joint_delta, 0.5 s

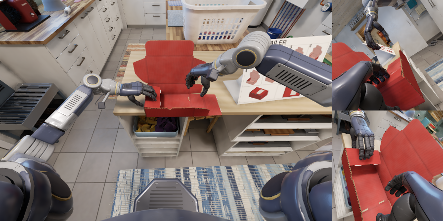R joints 53 96 -80 106 91 -62 13, 477 -124 1056, 0 0 -100, 75 66 -1, 52, tips 15 14 124, 21 81 126, 4 81 125, -12 81 121, -28 83 109. L joints 53 58 -77 80 121 -67 -75, 493 91 960, 6 -53 -84, -6 84 -53, 65, tips 15 -7 124, 21 -87 125, 4 -86 125, -12 -87 122, -27 -88 110. Torso joints 571. Base. Head 0 54. Camera 103 1 1426, 58 0 -81, 0 -100 0

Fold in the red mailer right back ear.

R616445551378631420172501t500500500i500500500m500500500r500500500l500500500 L493504489492487503506485t500500500i499501500m499513500r500501500l500498499 B500500500
